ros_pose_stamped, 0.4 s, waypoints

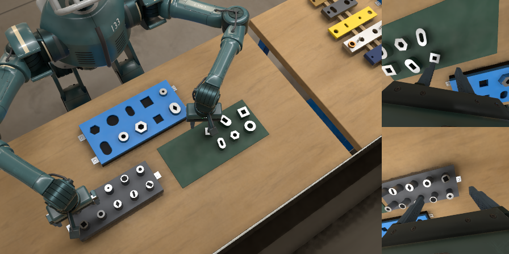R 556 -309 131, 0 0 -100, 1 -100 0, 110. L 488 171 79, 0 0 -100, -49 -87 0, 49. Base. Camera 882 -210 1253, -31 27 -91, 53 84 6
right_pose: {position: {x: 0.5558, y: -0.3089, z: 0.1314}, orientation: {x: 1.000, y: 0.004, z: -0.001, w: 0.000}}
right_gripper: {position: 0.1100}
left_pose: {position: {x: 0.4877, y: 0.1709, z: 0.0788}, orientation: {x: -0.968, y: 0.251, z: 0.002, w: 0.000}}
left_gripper: {position: 0.0487}
base: {forward: 0.0000, left: 0.0000, turn_left: 0.000}

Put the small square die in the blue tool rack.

right_pose: {position: {x: 0.5558, y: -0.3089, z: 0.1316}, orientation: {x: 1.000, y: 0.004, z: -0.001, w: 0.000}}
left_pose: {position: {x: 0.5035, y: 0.1955, z: 0.0402}, orientation: {x: -0.968, y: 0.251, z: 0.001, w: 0.002}}
base: {forward: -0.0002, left: 0.0001, turn_left: 0.000}
